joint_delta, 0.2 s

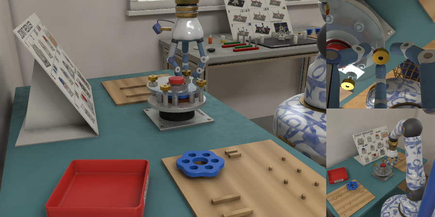R joints 10 12 -23 115 6 54 131, 392 -196 111, 0 0 -100, -98 -21 0, 33, tips 0 -25 147, 21 12 146, -21 12 146. Torso joints 461. Base. Camera 758 666 361, -30 -88 -36, -94 33 -3

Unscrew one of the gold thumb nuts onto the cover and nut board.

R500500500500500499499493t500505500i496498500m503498500
